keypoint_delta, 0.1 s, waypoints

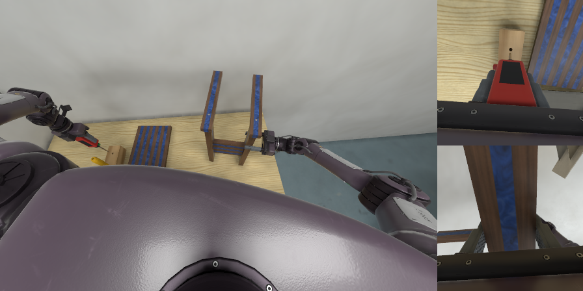R 137 612 318, -99 -1 14, -14 -1 -99, 64. L -645 644 333, 0 100 0, 100 0 8, 42. Base. Camera 892, 0 90 43, 100 0 0

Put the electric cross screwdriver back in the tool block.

R498499500499502490502504510 L500505499490499499510499500 B500500500
